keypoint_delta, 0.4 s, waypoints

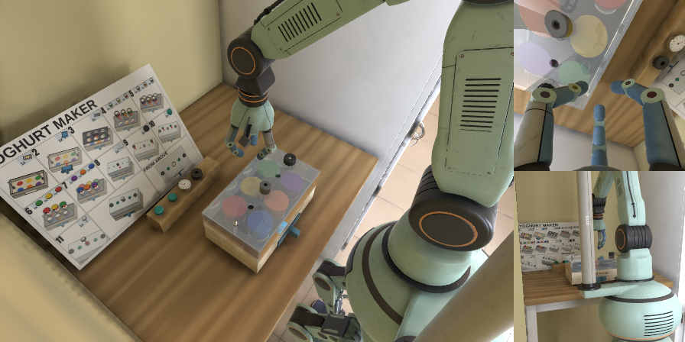R 9 541 506, 1 100 0, -77 0 63, 37, tips 0 -27 147, 23 13 146, -23 14 146. Base. Camera 1527, 3 78 63, 100 -4 0

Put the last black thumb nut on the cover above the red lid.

R441516501506501535489500468t500499499i500500500m500500500 B500500500
